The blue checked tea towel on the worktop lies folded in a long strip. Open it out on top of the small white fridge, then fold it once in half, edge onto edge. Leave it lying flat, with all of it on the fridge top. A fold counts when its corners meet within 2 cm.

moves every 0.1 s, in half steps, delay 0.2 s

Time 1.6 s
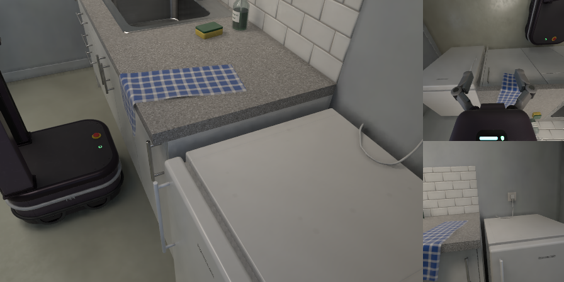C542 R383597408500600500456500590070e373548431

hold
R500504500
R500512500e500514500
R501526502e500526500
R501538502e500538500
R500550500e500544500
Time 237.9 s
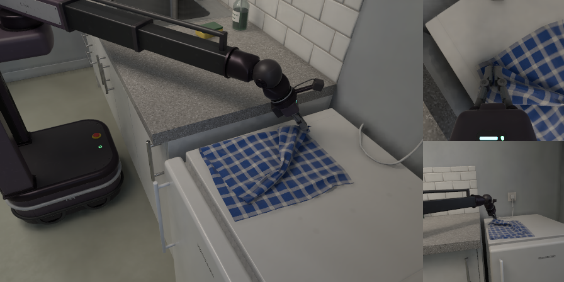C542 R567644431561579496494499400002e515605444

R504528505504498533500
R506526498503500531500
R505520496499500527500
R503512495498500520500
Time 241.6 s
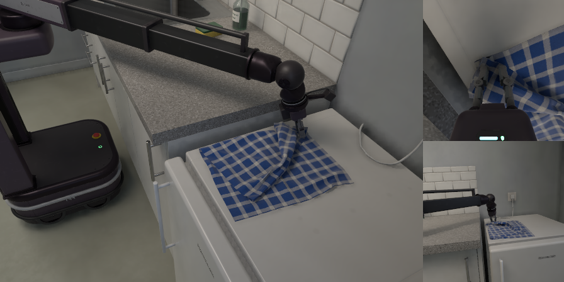C542 R568651433532595504510501400018e530605442

hold
hold
R502502499500500500491
R502502499500500500491
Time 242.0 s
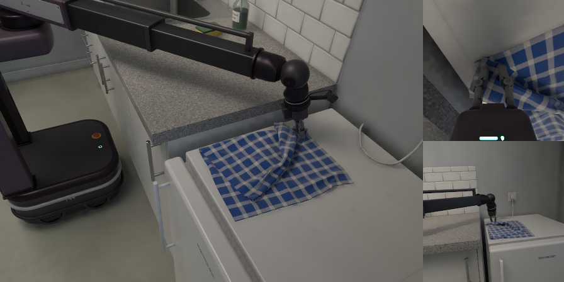C542 R568652433528596503509500400019e532605443

R502502499500500500491
R500502497498500501494
R500502497500500500495
R500502497499500498500
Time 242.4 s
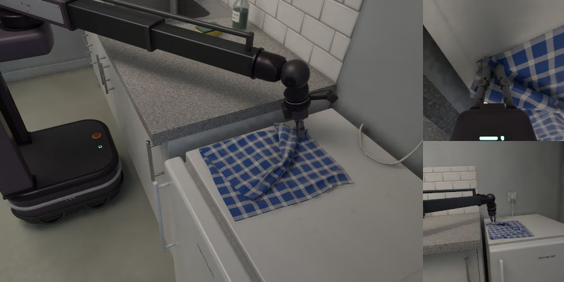C542 R568652433528596503509501400010e532605443

hold
hold
hold
hold
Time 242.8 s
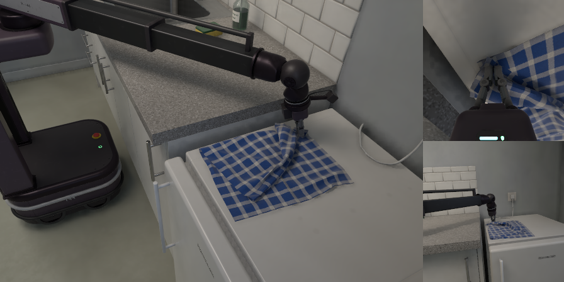C542 R568652433528596503509500400003e532605443

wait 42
R502498499502500493500
R500494497501500486500
R498486494501502476500
R496480493500504469500
R498476486499506467500
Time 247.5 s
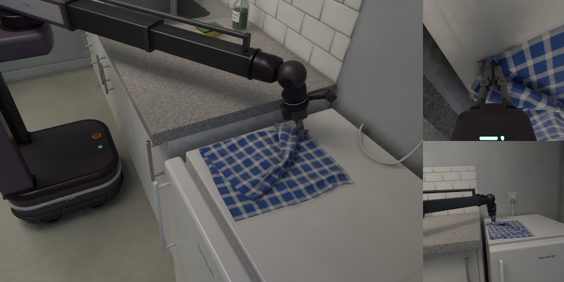C542 R568651432534594503509500400002e530605442

R501474479500508469500
R501478479500510474500
R500482482500508482500
R501490492499504490500
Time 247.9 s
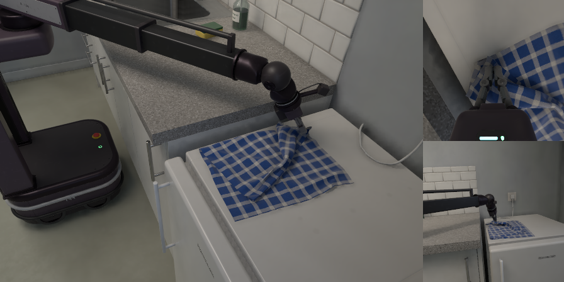C542 R567646429554584501504499400002e520605441

R500496497
hold
hold
R499488493499504490500
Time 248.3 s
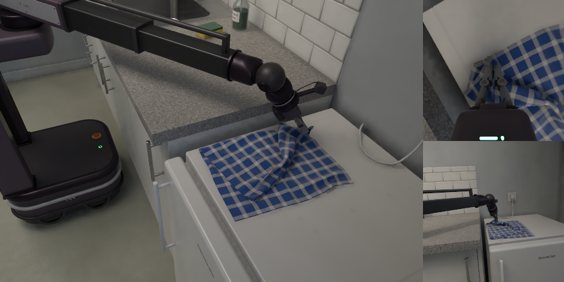C542 R567645427560580499501498400002e517605440

R500476484499508477500
R503458469499514464500
R507448452498520457500
R516448435495528460500
R527454423493534467500
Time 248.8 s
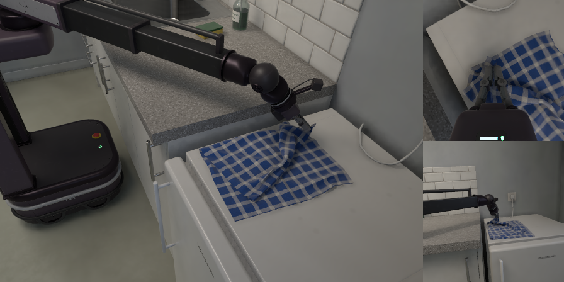C542 R568640424571570495495498400002e512605439

R539470418498532478500
R542484419503530487500
R539500434504524499500
R529512457502518509500
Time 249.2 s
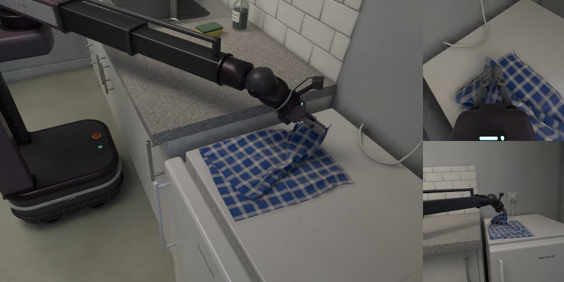C542 R573631409582552476473499404002e512605433

R516510479501510507500
hold
hold
hold
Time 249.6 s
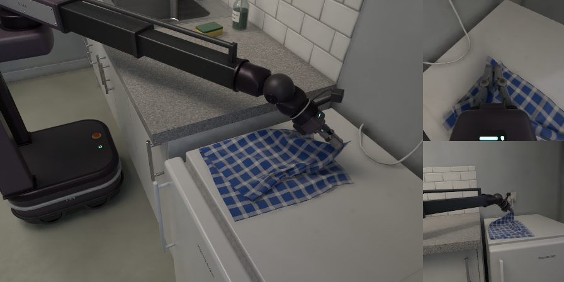C542 R579632398577554467460500408002e520605427

hold
R500502500
R500510500e501510502
R500526500e501524502
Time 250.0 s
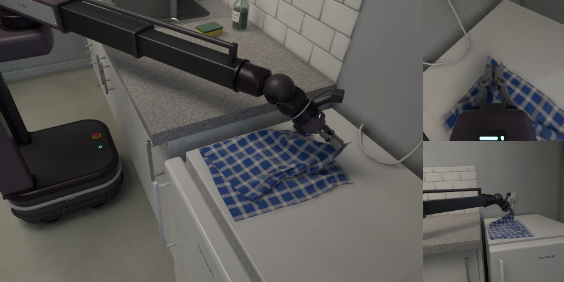C542 R579632398577554467460500408002e520605427

R502542499e503538500
R500554500e504546499
R500558500e504546499
R500556500e504546499
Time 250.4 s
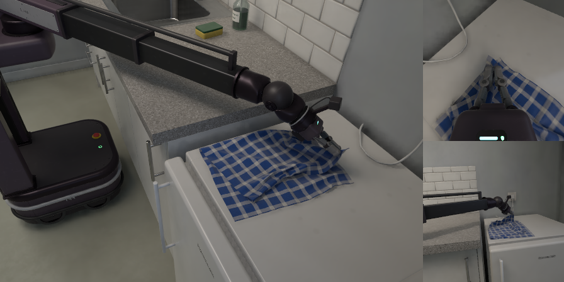C542 R579638398577555467460500408002e520610427

R500550500e503544500
R500540500e497544503
R500524500e497528503
hold
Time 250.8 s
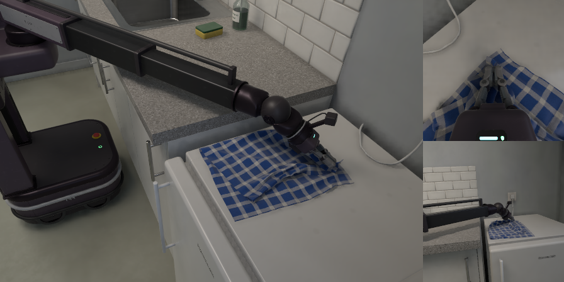C542 R579649398576555467460500408002e521620427

hold
hold
hold
R503496497499502498500
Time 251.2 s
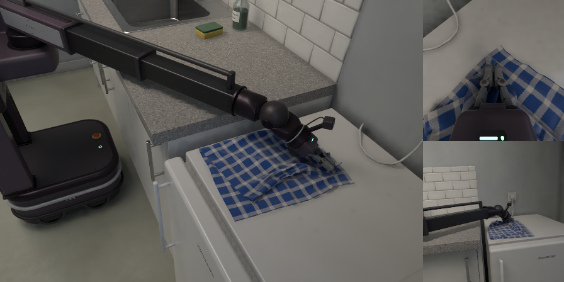C542 R579651398577554466460500408002e520624427

R506492492497502497500
R510490487498502494500
R513490481498502494500
R516496479
R516502479
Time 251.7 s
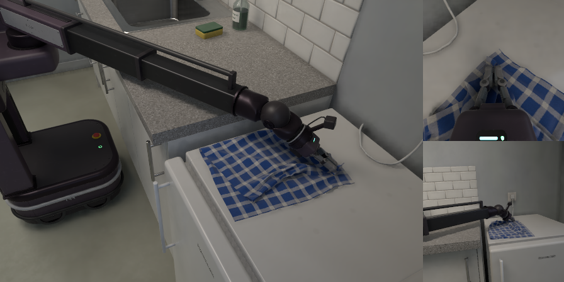C542 R580649396578552465459500409002e521624426

R512504483500500503500
R507504486501500504500
R504502492
hold
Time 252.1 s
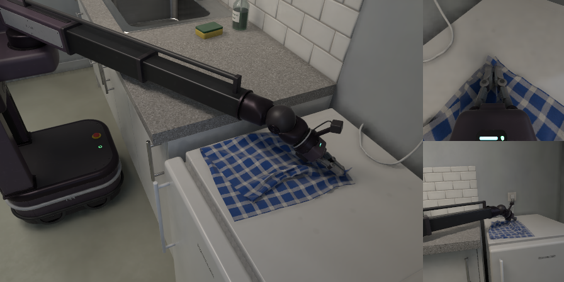C542 R584649392578551464458500409002e524624423

hold
hold
R502504499501500502500
R503506500503500503524
R503506500
